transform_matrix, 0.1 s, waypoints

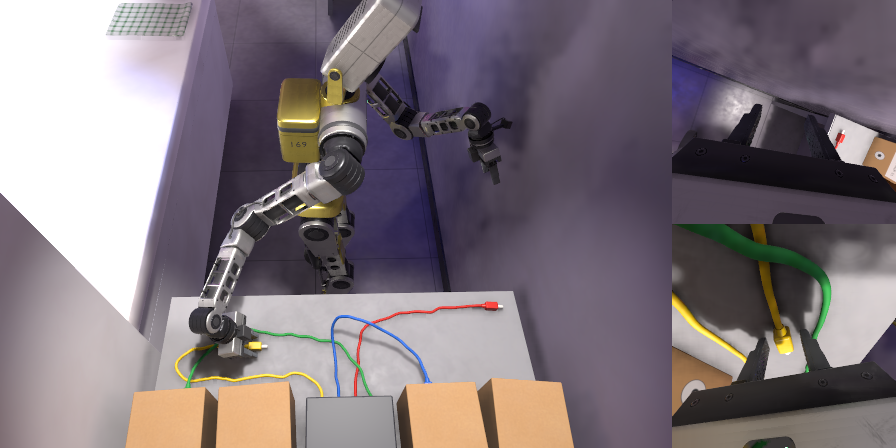R -178 -543 21, 41 3 -91, -7 100 0, 44. L 500 -43 180, 41 -24 -88, 19 -92 33, 60. Base. Camera 56 -951 1272, -1 55 -84, 100 3 1
right matrix: -0.908 -0.068 0.414 -0.178 -0.060 0.998 0.032 -0.543 -0.415 0.004 -0.910 0.021; gripper: 0.044
left matrix: 0.894 0.189 0.406 0.500 0.303 -0.923 -0.237 -0.043 0.330 0.334 -0.883 0.180; gripper: 0.060
base: 0.000 0.000 0.000

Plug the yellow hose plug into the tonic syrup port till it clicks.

right matrix: -0.908 -0.068 0.414 -0.177 -0.060 0.998 0.032 -0.543 -0.415 0.004 -0.910 0.018
left matrix: 0.894 0.200 0.402 0.500 0.313 -0.919 -0.239 -0.043 0.322 0.339 -0.884 0.180
base: 0.000 0.000 0.001
